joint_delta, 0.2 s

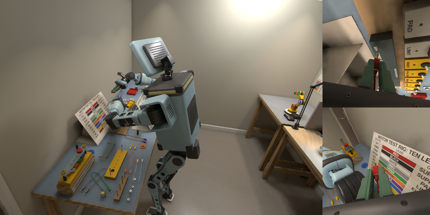R joints 75 42 -49 100 101 -53 149, 551 -91 343, 27 87 -42, 95 -31 -4, 11. L joints 80 1 -81 70 83 -63 -44, 450 -147 101, -14 -51 -85, 96 -27 0, 11. Torso joints 474. Base. Camera -261 1066 995, 27 -83 -49, -93 -35 8

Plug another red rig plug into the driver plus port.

R500507498500509501492489 L497489498491495505502489 B500500500
